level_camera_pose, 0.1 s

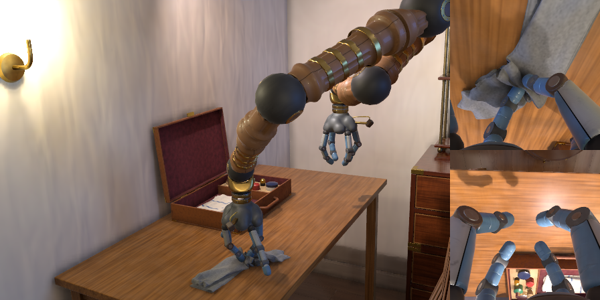R 412 506 1774, 0 100 0, -97 0 -25, 52, tips 0 -36 179, 36 0 179, 0 36 179, -36 0 179. L 23 682 1360, 0 100 1, -90 0 -43, 3, tips 0 8 178, 143 0 160, -1 -15 178, -144 0 160. Base. Camera 1484, -1 25 97, 100 5 0
R603627694500600500403500475052t500500500i500500500m500500500r500500500 L506671590500600501410500457003t500500500i500500500m500500500r500500500 B500500500

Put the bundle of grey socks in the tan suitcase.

R603627693500600500403500475052t500499500 L505666590500600500410500457000t500477485i492500506m501532478r508500506
